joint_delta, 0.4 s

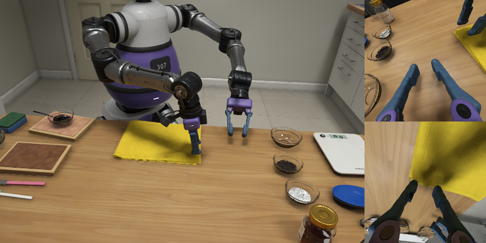R joints 84 23 -77 42 83 -85 -29, 693 -263 796, 11 13 -99, -73 68 1, 36. L joints 82 -1 -95 43 -84 26 -11, 729 -99 797, 54 -62 -57, -75 -66 -1, 30. Torso joints 82. Camera 1231 -802 1356, -64 56 -53, 65 76 2

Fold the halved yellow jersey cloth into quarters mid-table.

R484502481501508532500500 L500500500501500500500500
